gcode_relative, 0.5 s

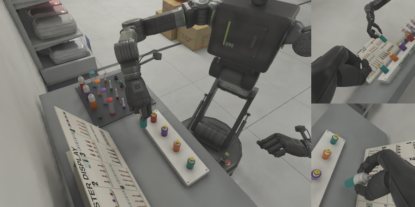R 554 -151 204, 0 0 -100, 53 85 0, 23, tips 15 26 124, 23 63 126, 6 64 125, -10 42 56, -22 42 51. L 388 249 117, 55 -57 -61, -25 58 -77, 0, tips 35 -65 102, 21 -42 64, 6 -40 64, -10 -38 59, -22 -37 55. Base. Camera 916 159 741, -57 -40 -72, -59 80 2

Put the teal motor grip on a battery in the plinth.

T1 G91 G1 X-8.2 Y103.5 Z1.6 A0.2 B0.2 C15.2 S7.8
T1 M100 (thumb) -1.3 0.5 0.0
T1 M100 (ring) -0.9 0.8 0.1
T2 G91 G1 X0.2 Y0.3 Z-0.2
